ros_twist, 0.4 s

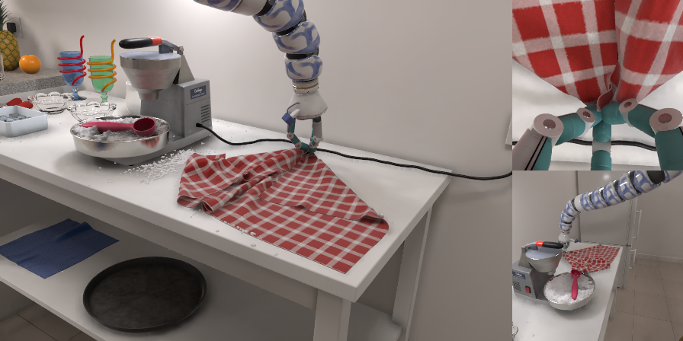R 863 -399 43, 22 -5 -97, 49 87 7, 1, tips 0 -3 146, 9 7 141, -7 9 149. Camera -137 -893 406, 78 51 -36, 56 -83 3

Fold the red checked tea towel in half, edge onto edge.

twist: {linear: {x: 0.006, y: 0.000, z: -0.023}, angular: {x: 0.00, y: 0.00, z: 0.00}}
gripper: {position: 0.040}
thumb: {thumb_x: 0.000, thumb_y: 0.000, thumb_z: 0.000}
index: {index_x: 0.000, index_y: 0.000, index_z: 0.000}
middle: {middle_x: 0.000, middle_y: 0.000, middle_z: 0.000}
